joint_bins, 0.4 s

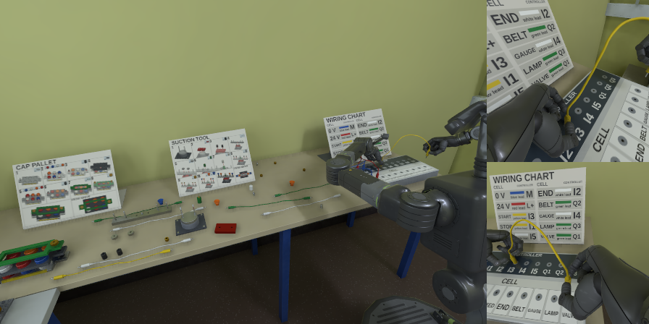R joints 120 83 -101 106 -73 44 -143, 540 -325 899, 6 64 -76, 100 -10 0, 2, tips 18 33 107, 18 56 108, 7 45 62, -10 43 56, -22 41 51. L joints 99 13 -84 71 96 -44 35, 609 -130 845, -29 -52 -80, -87 50 -1, 9, tips 17 -30 106, 18 -65 108, 6 -43 74, -10 -40 66, -21 -39 59. Torso joints 139. Base. Camera -376 812 1496, 88 -15 -46, -20 -98 -6

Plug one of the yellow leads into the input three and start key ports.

128 128 128 128 128 128 128 0 128 128 128 128 128 128 128 128 128 128 128 128 128 128 128 132 127 131 127 129 124 129 13 127 129 128 128 129 127 128 127 128 128 127 128 127 127 128 128 128 128 128
